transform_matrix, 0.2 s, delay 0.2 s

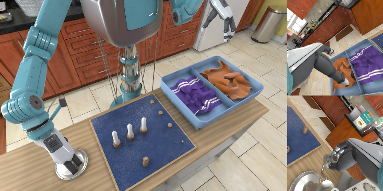R 419 -594 183, -1 0 -100, 100 -2 -1, 28, tips 15 25 124, 24 68 125, 6 68 125. L 448 126 372, 0 0 -100, -100 0 0, 96, tips 15 12 123, 21 -106 124, 4 -106 125. Base. Camera 702 -559 713, -46 46 -75, 69 72 2
right matrix: 0.022 1.000 -0.015 0.419 1.000 -0.022 -0.003 -0.594 -0.003 -0.015 -1.000 0.183; gripper: 0.028; thumb: 0.015 0.025 0.124; index: 0.024 0.068 0.125; middle: 0.006 0.068 0.125
left matrix: 0.000 -1.000 0.000 0.448 -1.000 0.000 -0.001 0.126 0.001 0.000 -1.000 0.372; gripper: 0.096; thumb: 0.015 0.012 0.123; index: 0.021 -0.106 0.124; middle: 0.004 -0.106 0.125
base: 0.000 0.000 0.000

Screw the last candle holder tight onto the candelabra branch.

right matrix: -0.478 0.878 -0.001 0.420 0.878 0.478 -0.006 -0.595 -0.004 -0.004 -1.000 0.184; gripper: 0.004; thumb: 0.019 0.064 0.108; index: 0.021 0.050 0.119; middle: 0.005 0.051 0.117
left matrix: 0.000 -1.000 0.000 0.448 -1.000 0.000 0.000 0.126 0.000 0.000 -1.000 0.372
